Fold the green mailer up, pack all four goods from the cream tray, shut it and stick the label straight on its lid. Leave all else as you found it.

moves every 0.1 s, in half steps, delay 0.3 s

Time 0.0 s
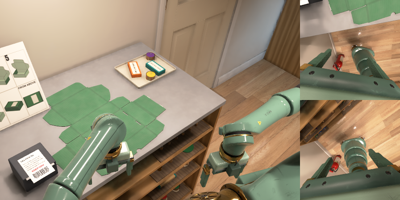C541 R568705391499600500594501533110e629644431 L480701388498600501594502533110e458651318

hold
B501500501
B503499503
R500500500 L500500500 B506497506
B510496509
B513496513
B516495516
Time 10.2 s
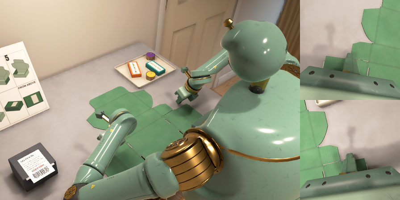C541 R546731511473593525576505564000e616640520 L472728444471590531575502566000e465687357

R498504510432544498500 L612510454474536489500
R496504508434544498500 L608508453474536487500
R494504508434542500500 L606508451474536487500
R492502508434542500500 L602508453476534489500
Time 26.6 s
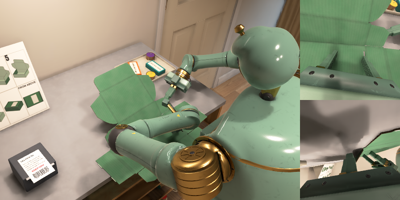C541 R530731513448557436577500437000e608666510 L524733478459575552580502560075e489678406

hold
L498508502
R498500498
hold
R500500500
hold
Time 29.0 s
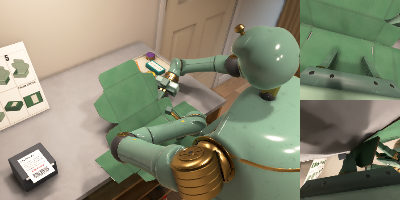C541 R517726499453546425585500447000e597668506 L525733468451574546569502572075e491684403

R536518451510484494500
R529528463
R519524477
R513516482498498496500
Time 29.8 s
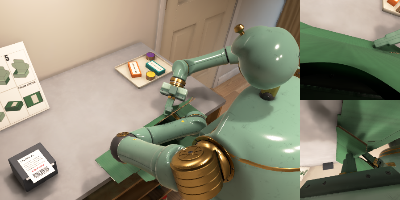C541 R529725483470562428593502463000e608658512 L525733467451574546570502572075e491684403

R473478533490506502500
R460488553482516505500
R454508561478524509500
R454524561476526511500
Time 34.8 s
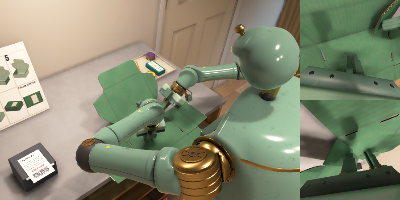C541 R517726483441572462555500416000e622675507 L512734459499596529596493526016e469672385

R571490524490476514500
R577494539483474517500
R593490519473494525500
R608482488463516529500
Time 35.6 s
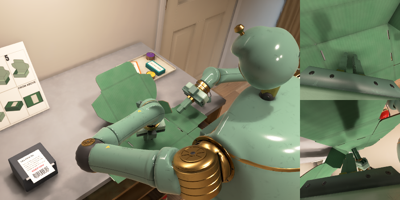C541 R545721485431546445560495420000e647674503 L512734459499596529596493526016e469672385

R583522415471522521500
R573524414471522521500
R543544417469524521500
R509568420469524521500e501598402
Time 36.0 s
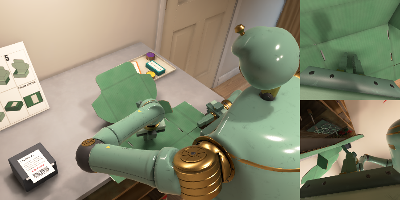C541 R565724469416522451547485413000e669672490 L512734459499596529596493526016e469672385

R470580429471522521500e467616403
R440576442477518515500
R407544459486510508500
R389512472
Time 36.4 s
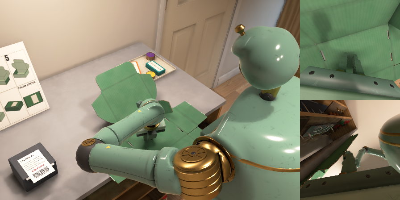C541 R572734452407498464535472411000e676683472 L512734459499596529596493526016e469672385

R399496483
R424496490
R460498497
hold
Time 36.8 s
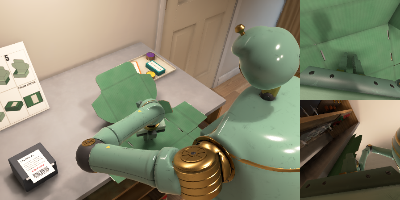C541 R552742443405489471531466411000e662703459 L512734459499596529596493526016e469672385

R500500502
R500500502500500500500
hold
hold
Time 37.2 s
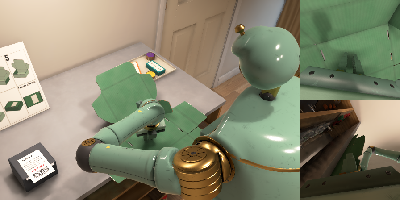C541 R545741442405490471531466411000e656707459 L512734459499596529596493526016e469672385

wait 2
R500476498502500494500
R498452496504500486500
R496442496507500474500
R494444496509498466500
R484446505513498460500
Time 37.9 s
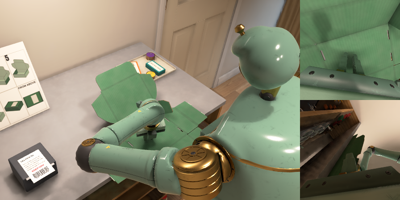C541 R545738442405493470530466411000e657706459 L512734459499596529596493526016e469672385

R471450519515500458500
R463460535517500455500e432442628
R459476543518500453500e412442617
R459494543518498451500e399446599
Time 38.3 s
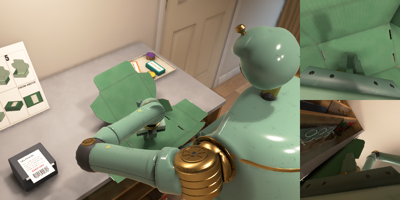C541 R542727442406519470522465409000e661697473 L511733459499596529596494526016e468672385

R454506549516498452500e393452579
R451512544513496460500
R453514536511498470500
R469508523507500484500
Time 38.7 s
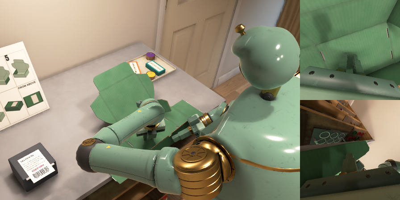C541 R534723450418552475510470405000e645686496 L511734459499596529596493526016e469672385

R488502510
R510496492498500514500
R533490473493500530500
R549494460489502544500
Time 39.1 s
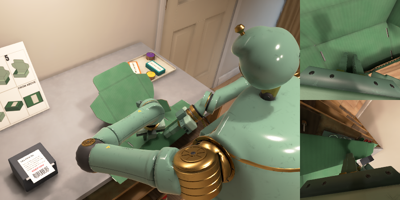C541 R527725455430567477506474404000e629680504 L511734459499596529596493526016e469672385

R553502456484502552500
R561516464488496548500
R571530478501490538500
R580528515515484521500
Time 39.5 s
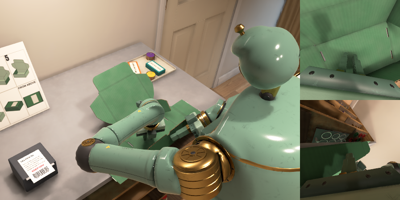C541 R535723449416548474512470405000e642684498 L511734459499596529596493526016e469672385

R586516557530478505500
R587510587538474497500
R589514595538474493500
R571514588530480495500
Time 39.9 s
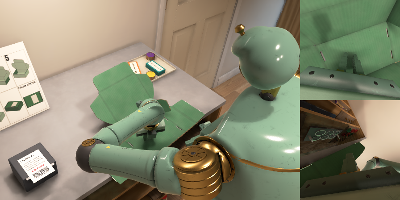C541 R551727448410530468526477406000e662686485 L511734459499596530596493526016e469672385

R544512573516490497500
R520508549506496498500
R507504520
hold
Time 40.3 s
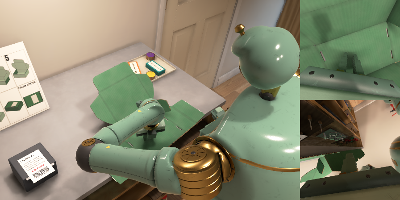C541 R567729466417542463540499408000e670665493 L511734459499596529596493526017e469672385

hold
R502502496 L502514496
R506502492 L504512496
R508502488 L508510492
R508502490 L512510486
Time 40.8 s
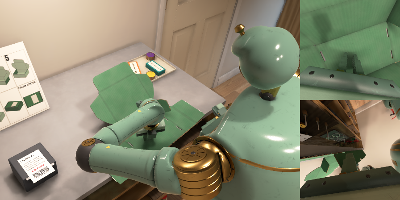C541 R568730471418543463541500409000e670662494 L511734459499596529596493526016e469672385

R506502494 L517512483
L517512485
L512516486
L508518490
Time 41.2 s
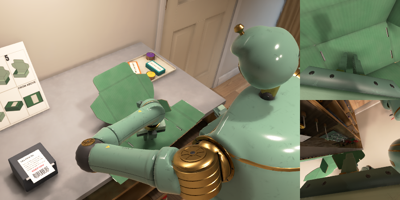C541 R570731469418543463541500409000e671662493 L512734458499596529596493526017e469672385

hold
L506518492
R500498498
hold
R498500502
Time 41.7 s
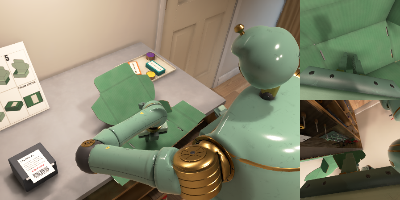C541 R570731469418543463541500409000e671662493 L513734457498595530596494526017e469673384

R487500520500496500500
R475498535500490500500
R465488543502482496500
R457482541506476490500
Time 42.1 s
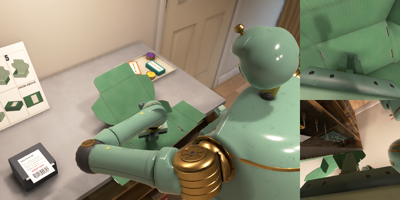C541 R570731469418543462541500409000e671662493 L513734457498595530596494526017e469673384

R449482530508472486500
R441484518511472484500
R438484504513470482500
R438486494515470484500
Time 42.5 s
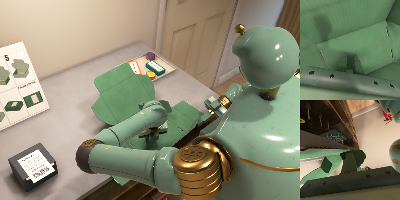C541 R562728477426547452554500416000e664663498 L513734457498595530596494526017e469673384

R439490480514472486500e415502533
R445494466514474488500
R460498449514476488500
R478502435512476490500
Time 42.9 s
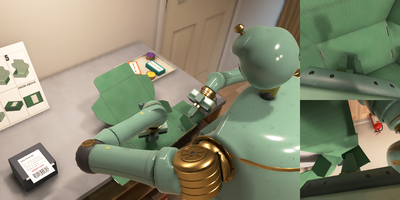C541 R549726477444559443571500430000e649666505 L513734457498595530596494526017e469673384

R492504434510480492500
R502504442510484494500
R503504466506490496500
R500500492500498500500
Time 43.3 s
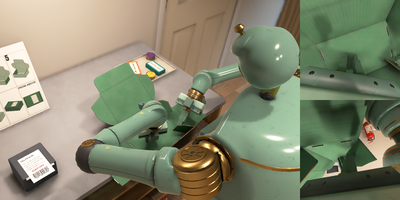C541 R542726466459569440583500444000e633666510 L513734457498595530596494526017e469673384

R499496528494508504500
R502494556490518506500
R526494573486526510500
R552498574481534515500
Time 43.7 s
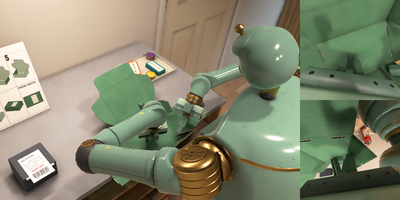C541 R542726460463571440585500448000e629666510 L513734457498595530596494526017e469673384

R568500554471544517500
R571502528461550519500
R568504510453556520500
R562506502447558520500
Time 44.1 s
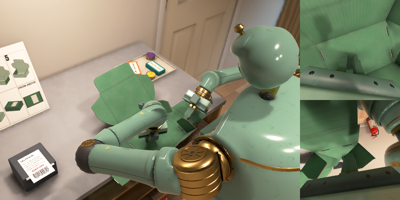C541 R549725475445560442572499431000e643666508 L513734457498595530596494526017e469673384

R556514500445560520500
R548524500445562520500
R538536501445562520500e536548443
R528544503447562520500e524564437
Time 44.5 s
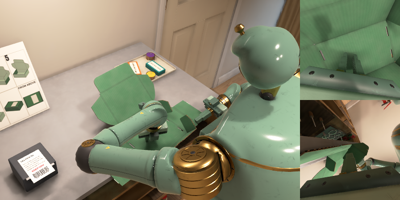C541 R563726478417532454541478412000e664665497 L513734457498595530596494526017e469673384

R512552506453558518500e510578432
R496552508461550517500e498584426
R468536511476530509500e486572444
R448516512
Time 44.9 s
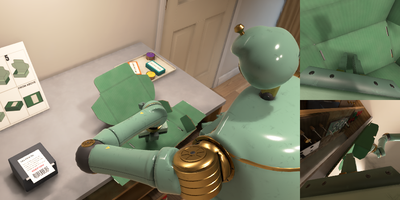C541 R570734479401507487507447415000e672675486 L513734457498595530596494526017e469673384

R460504511
R486500504
hold
hold
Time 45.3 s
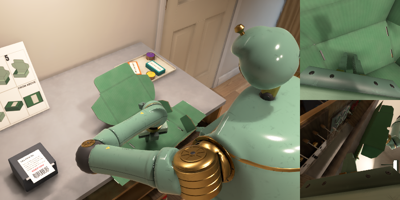C541 R563740482400500504496436424000e669689475 L513734457498595530596494526017e469673384

R496476500500498500500
R492452500498492496500
R488446496490472486500
R484450493483452475500
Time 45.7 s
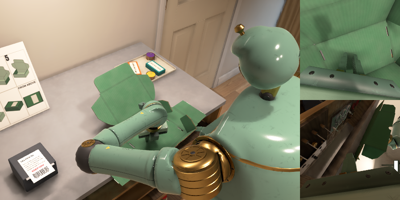C541 R563740482400501504496436424000e669690475 L513734457498595530596494526017e469673384

R482460491481442467500
R484468489481442465500e460440571
R482472485479440463500e450466554
R479476479477436461500e430484554
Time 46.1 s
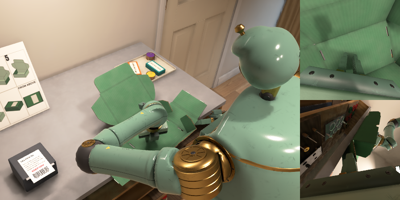C541 R560729481403513479506429429000e668678487 L513734457498595530596494526017e469673384

R473478475475450459500e426492546
R467480469471474463500
R473486471479492473500
R486494486490498488500
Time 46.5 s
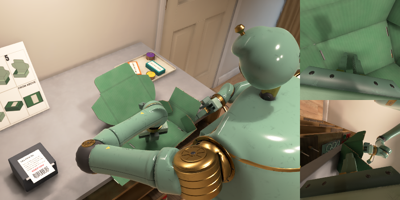C541 R555724477427529438513417446000e658669500 L514734457498595530596494526017e469673384

R506500506492502494500
R523508523488506490500
R527514529482522487500
R519518529478542493500
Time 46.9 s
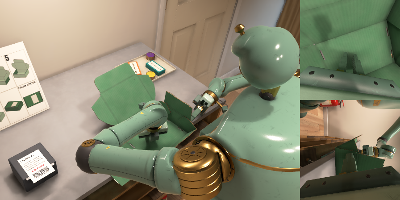C541 R551722473436532430502410457000e649669504 L514734457498595530596494526017e469673384

R513518528476556499500 L504502494
R513518528476562501500 L504476492498500498503
R532500513484534491500 L498444490500496494500
R558468486495488480500 L486422486504490490492
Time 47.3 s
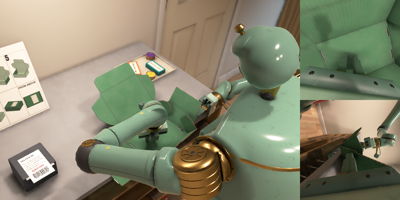C541 R556725479424527441488405472000e655668502 L514734457498596529596494526017e469673384

R545436475503464468500 L461426471513478476500
R505420480511462458514 L429442454521462459491
R460420485520470453506 L410456441526452449500
R432430488526480451500 L400462437528448445500
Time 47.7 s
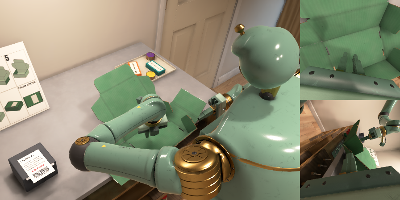C541 R564722480420530448476405482000e664663498 L512722454503595531594487530012e465667382

R412460489532492453500 L398474447530446445500
R400494485535502457513 L389492462530446445492
R395518481535508459500 L383516482528452449500
R397530483535510459512e325488532 L380538502525458457500
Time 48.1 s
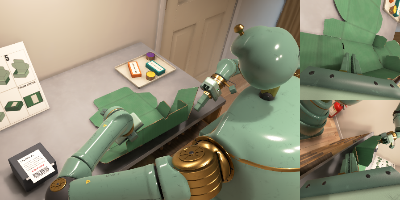C541 R555707477446561442451421462002e658654504 L493713442521582553567449553008e459665348

R415554483531510463500e336490513 L401562529517468471500
R438582486527512467500 L434580554509482484500
R460596489523512473500 L476578563504492494500
R472592491519510481500 L512562554
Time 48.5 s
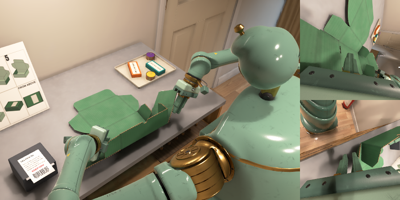C541 R533711473467587463430451449016e626654514 L469718439525562574526422557000e463664328

R484572491512506488500 L523538535
R496548496
R502532500 L504502502
R502524498500500500500
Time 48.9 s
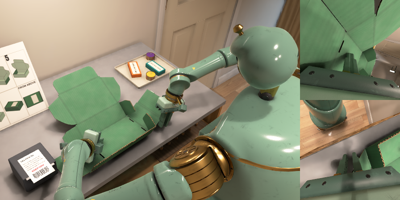C541 R525730471481596479419473449016e601657511 L465733451524559577519419556000e465677340

R502516498
hold
hold
hold
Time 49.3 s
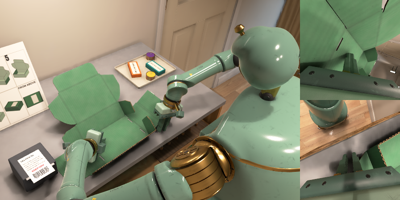C541 R524735471482596481418474448016e598661509 L466733452524559577519419556000e465678342

R502512496 L500496500
R504498492 L496474492
R511478484 L495448480
R521452477 L499436456500504500500
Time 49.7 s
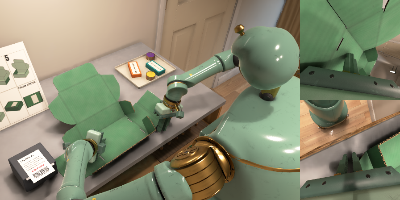C541 R524735471482597481418475448015e598661509 L466733452524559577519419556000e465678342

R529430475500500500505 L504436438500506500500
R525410477504496498500 L504442436500506500500
R513396480510492496505 L502450446500506500500
R484396487516490495500 L501470468
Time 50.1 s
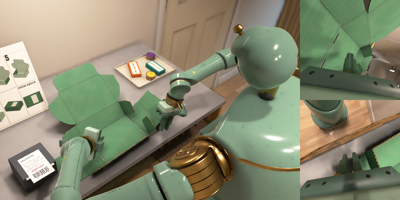C541 R527728468482596481418474449016e600658510 L465723445525559577520419556000e464672336

R452410492520488493513 L500488488
R414446499520488493500
R388480504518488495512
R376498508518488497500
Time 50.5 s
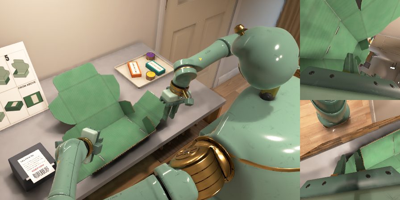C541 R527708464485598489421481442038e597645511 L466714436527559576522419555000e464664325

R374506510518490497509
R384526508516490497500
R398552505514492498500
R430588506510494502500
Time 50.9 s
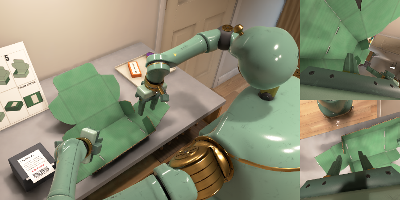C541 R503703465490599501426493434060e575637501 L466714436527559576522419555000e464664325

R458612507508496502500
R474614507
R480602505
R488576502
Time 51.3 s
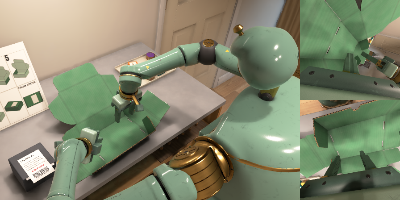C541 R484717466492599509429500430060e558643484 L465714436527559576522419555000e464664325

R498548500
R518522503
R540518505
R560518506
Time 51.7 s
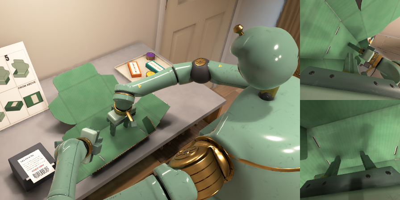C541 R480735467491599510429501429059e554657474 L466714436527559576522419555000e464664325

R570518506
R576518504
R576518504
R574518504
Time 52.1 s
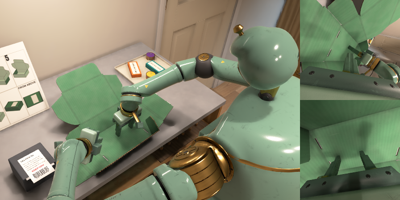C541 R487735467490599511430501429059e558656481 L465714436527559576522419555000e464664325

R574518504
R574516504
R576516504
R498500500500500500500
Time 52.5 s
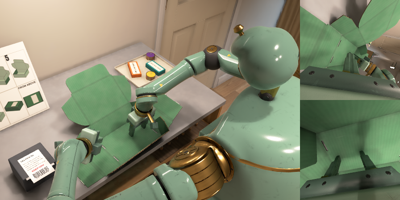C541 R501735468489599511430501429060e566654492 L466714436527559576522419555000e464664325

hold
hold
R504500500
hold
